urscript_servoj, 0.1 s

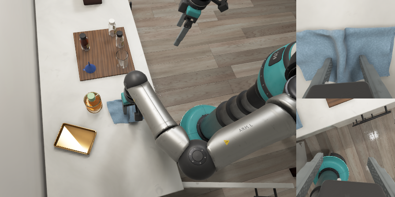R joints 98 18 -87 100 -89 91 -117, 393 30 214, 13 4 -99, 34 -94 0, 80. L joints 61 60 -76 93 75 -79 -11, 406 300 14, 0 0 -100, -69 -72 0, 48. Torso joints 234. Camera 283 554 765, 12 -40 -91, -86 -50 11
servoj([1.7056, 0.3117, -1.5131, 1.7500, -1.5498, 1.5845, -2.0502]) # right
rq_move(0) # right
servoj([1.0608, 1.0484, -1.3270, 1.6241, 1.3075, -1.3865, -0.1930]) # left
rq_move(102) # left
set_torso([0.234])

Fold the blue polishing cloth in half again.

servoj([1.7055, 0.3103, -1.5133, 1.7469, -1.5496, 1.5847, -2.0518]) # right
servoj([1.0537, 1.0486, -1.3303, 1.6210, 1.3039, -1.3758, -0.1946]) # left
rq_move(119) # left
